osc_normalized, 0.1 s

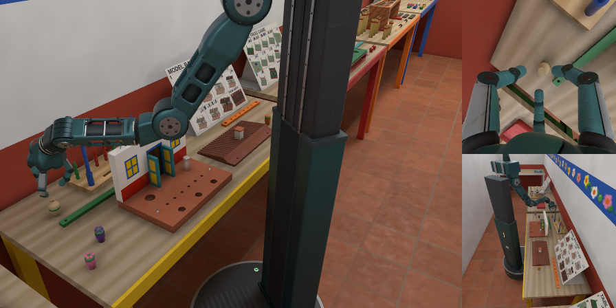R 605 -206 112, 19 -20 -96, -68 69 -27, 50, tips 0 -33 153, 29 17 152, -29 17 152. Base. Camera 424 821 774, -30 -79 -53, -94 35 0

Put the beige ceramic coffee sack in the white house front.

[0.002, -0.001, -0.002, 0.000, 0.000, 0.000, 0.33, 0.000, 0.000, 0.000, 0.000, 0.000, 0.000, 0.000, 0.000, 0.000, 0.000, 0.000, 0.000]
